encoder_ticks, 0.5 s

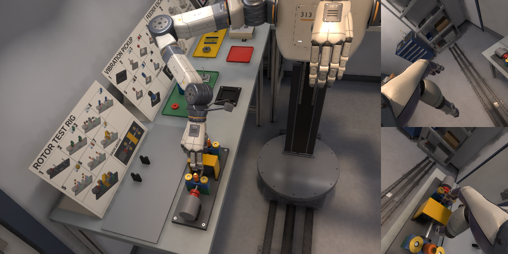R joints 78 71 -94 113 47 -51 58, 549 -323 105, 5 1 -100, 100 1 5, 60, tips 15 9 124, 24 84 126, 7 84 125, -10 42 63, -22 41 57. L joints 108 12 -60 91 70 -115 70, 508 -7 487, 0 0 -100, -100 0 0, 96, tips 15 12 123, 21 -106 124, 4 -106 125, -13 -107 122, -28 -104 102. Torso joints 744. Base. Camera 1126 -37 948, -61 -32 -73, -30 94 -16
2936,2858,982,3338,2582,1463,2707,60,15,9,124,24,84,126,7,84,125,-10,42,63,-22,41,57,3276,2180,1368,3084,2843,738,2843,96,15,12,123,21,-106,124,4,-106,125,-13,-107,122,-28,-104,102,744,0,0,2048

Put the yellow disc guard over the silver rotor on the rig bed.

3038,2904,1002,3405,2694,1374,2652,60,15,9,124,24,85,126,6,85,125,-10,41,65,-21,40,59,3278,2179,1368,3084,2844,737,2843,96,15,12,123,21,-106,124,4,-106,125,-13,-107,122,-28,-104,102,743,0,0,2048
